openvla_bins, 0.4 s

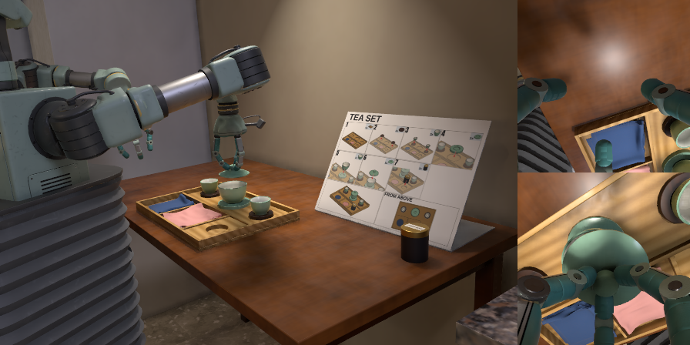R -74 -22 1365, 7 97 24, -45 25 -86, 18, tips 0 -16 147, 16 10 146, -14 9 146. L -402 -68 1563, 21 92 33, 63 -39 67, 75, tips 0 45 146, 39 -23 146, -39 -23 146. Base. Camera 442, -7 -97 -24

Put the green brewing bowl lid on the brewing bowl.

123 130 133 127 127 128 5 128 128 128 128 128 128 128 128 128 128 128 128 128 128 128 136 128 128 128 128 128 128 128 128 128 128 128 128
